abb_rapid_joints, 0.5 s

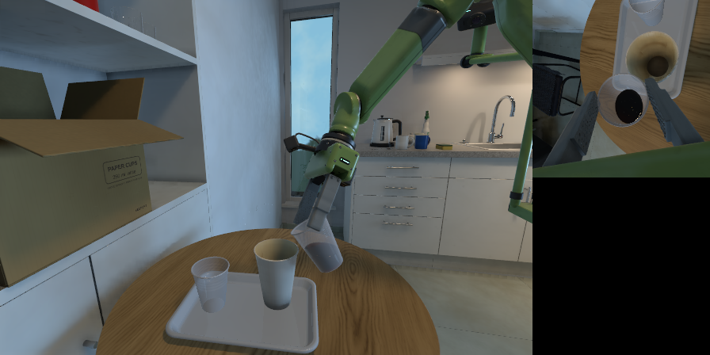R joints 7 33 107 46 42 95, 469 62 954, 32 46 -83, 41 -86 -31, 62. Camera 439 469 1130, 23 -95 -22, -97 -23 -3
MoveAbsJ [6.7,33.3,107.4,46.1,41.7,95.0], vmax, fine, tool0;
g_MoveTo 62.2;

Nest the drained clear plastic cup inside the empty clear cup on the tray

MoveAbsJ [6.3,40.3,91.1,24.6,58.3,120.1], vmax, fine, tool0;
g_MoveTo 60.8;
